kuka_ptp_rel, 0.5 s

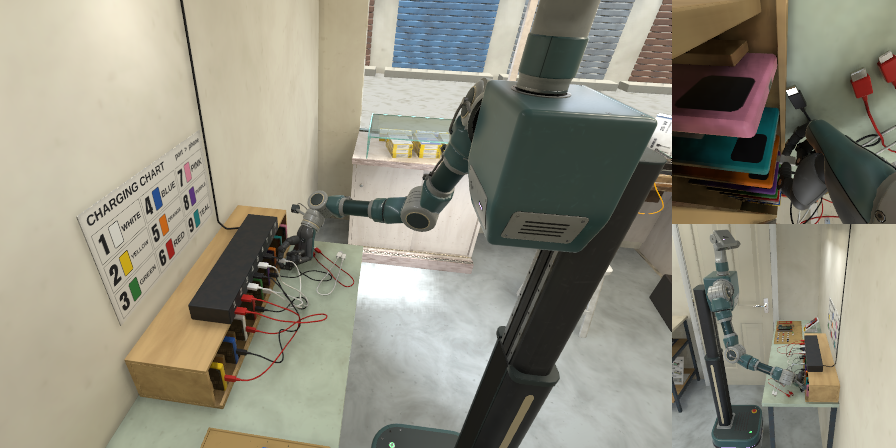R joints 11 21 11 62 73 -79 101, 534 -242 52, 57 82 -1, -20 12 -97, 0, tips 14 39 106, 19 61 109, 6 45 62, -11 43 56, -22 42 51. Torso joints 905. Base. Camera 286 589 731, 8 -84 -54, -99 -12 3

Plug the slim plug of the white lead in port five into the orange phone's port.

PTP_REL {A1 1.56, A2 0.06, A3 -0.36, A4 -2.00, A5 -0.19, A6 0.08, A7 -0.56}
SET_thumb({thumb_x 0.5, thumb_y 2.1, thumb_z -2.7})
SET_index({index_x -0.1, index_y -1.2, index_z -1.3})
